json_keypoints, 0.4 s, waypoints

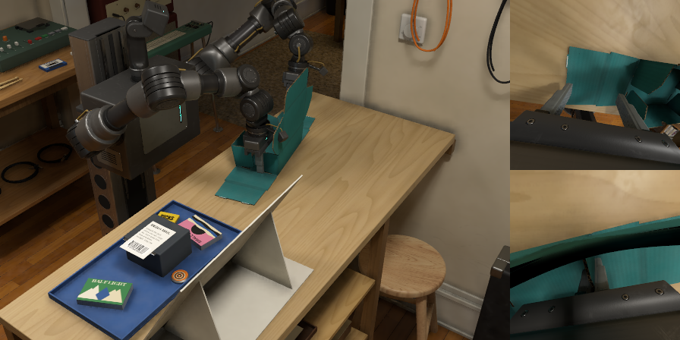R 522 -11 865, 6 1 -100, 19 -98 0, 2. L 437 300 905, 6 -30 -95, 19 -93 31, 80. Base. Camera 1381 -1245 1879, -48 67 -56, 82 57 -1
{"right": {"points": [515.5, -12.5, 985.1, 520.1, -0.3, 865.3, 524.5, -22.1, 865.3]}, "left": {"points": [429.8, 336.4, 1019.2, 446.8, 253.3, 920.6, 428.2, 347.0, 889.6]}, "base": [0.0, 0.0, 0.000]}

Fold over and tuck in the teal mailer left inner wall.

{"right": {"points": [517.6, -11.7, 975.1, 521.9, -0.4, 855.3, 526.1, -20.2, 855.3]}, "left": {"points": [434.8, 323.3, 999.6, 446.9, 261.8, 885.6, 427.4, 359.7, 874.9]}, "base": [-0.2, 0.0, 0.000]}
